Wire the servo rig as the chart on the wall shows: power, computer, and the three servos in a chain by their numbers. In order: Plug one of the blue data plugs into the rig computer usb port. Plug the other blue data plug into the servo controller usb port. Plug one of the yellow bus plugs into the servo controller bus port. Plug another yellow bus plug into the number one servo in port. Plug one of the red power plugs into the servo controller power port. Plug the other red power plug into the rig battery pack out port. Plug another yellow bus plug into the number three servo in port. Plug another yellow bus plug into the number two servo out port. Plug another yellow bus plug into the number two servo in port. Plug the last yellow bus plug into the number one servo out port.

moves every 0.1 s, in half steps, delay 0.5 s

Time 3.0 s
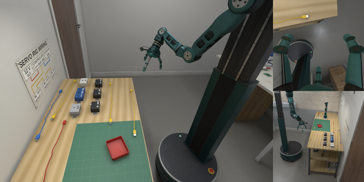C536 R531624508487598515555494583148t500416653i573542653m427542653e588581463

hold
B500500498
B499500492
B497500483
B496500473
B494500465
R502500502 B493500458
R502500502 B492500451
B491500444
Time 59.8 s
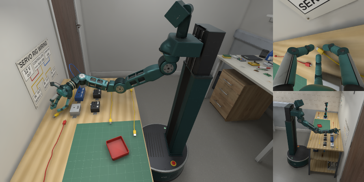C536 R381665422454571447535569563029t500477653i520511652m480511652e479644464

hold
hold
hold
R503512490500502500500
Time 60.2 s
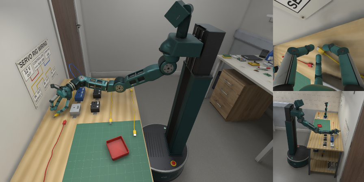C536 R381667421458569442541572556029t500477653i520511652m480511652e479643464

R504522482
R504528484500502500500
R501526496
R500520500
R500510502
hold
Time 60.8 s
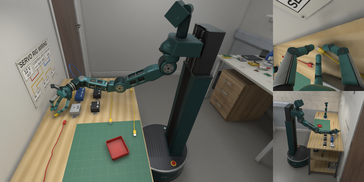C536 R381668420457569442541572556029t500477653i520511652m480511652e479643464

hold
Rt500503500i499499501m501499501
Rt500505500i494497501m503498501
Rt500505500i497498501
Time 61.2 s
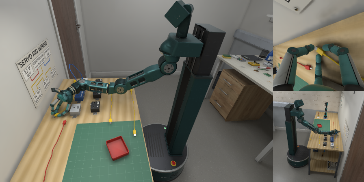C536 R382672418456569442541572555028t500477653i519511652m481511652e480645463

Rt500505500i496498500m504498500
Rt500501499m501499499
Rt500508496i489493494m511494494
Rt500517491i477487485m522487486
Rt500524485i468481474m532482475
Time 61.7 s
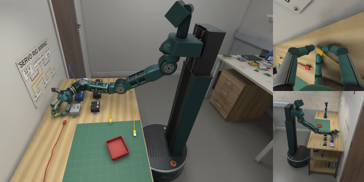C536 R382672418456569442541572555023t500480653i517510652m483510652e480645463

Rt500521485i465480469m535480470
Rt500510493i467481472m533481473
Rt500503498
Rt500505497i464479467m536480468
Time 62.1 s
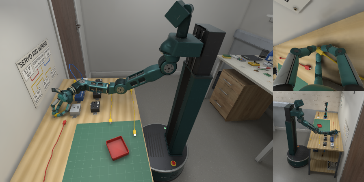C536 R382673419456569442541572555016t500485651i514508652m485509652e480645463

Ri463479466m536479467
Ri463479466
Ri463479466m537480466
Rm537480466
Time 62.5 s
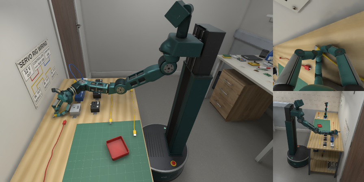C536 R382673418457569442542572555006t500503641i513507651m487508651e480645463

Rt500505498i463480466m537480466
Ri463480466m537480466
R500500500i462480465m537480466
R500492500t500504498i462480465m537480466e500488500
R498480500i462480465m538480466e500474500
R500468500i462480465m538480465e500466500
R502460500i462480465m538480465e500462500
R500454500i462480464m538480465e500458500
R500448500t500503498i462480464m538481465e500458500
R500446500i462480465m538481465e500458500
R500454500t500503499i461481465m538481465e500458500
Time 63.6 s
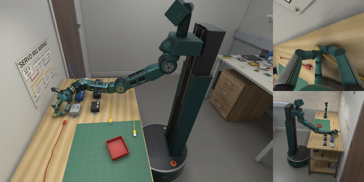C536 R382671418457569443542572556006t500504641i513507651m487508651e480642463

R500460500i461481464m538481465e500458500
R500458500i461481464m538481465e500458500
R500456500i461481464m538481464e500458500
R500460500t500502499i461481464m539481464e500458500
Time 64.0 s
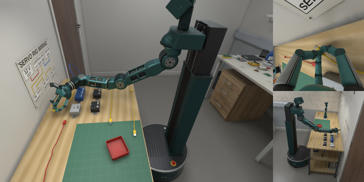C536 R382661418457569443542572556006t500504641i513507651m487508651e480634463

R500460500i461481464m539481465e500460500
R500460500t500502500i461481464m539481464e500460500
R500460500i461481464m539481464e500460500
R500462500i461481463m539481464e500460500
